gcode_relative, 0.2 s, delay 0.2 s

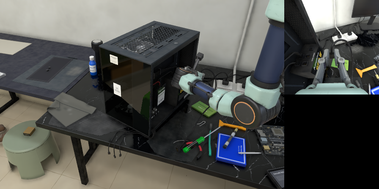R 263 332 231, 89 23 -38, 22 -97 -7, 15. Base. Camera -587 -169 789, 57 59 -58, 73 -69 1

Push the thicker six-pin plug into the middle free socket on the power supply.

G91 G1 X2.6 Y1.0 Z2.1 A0.2 B-1.2 C0.0 S8.8
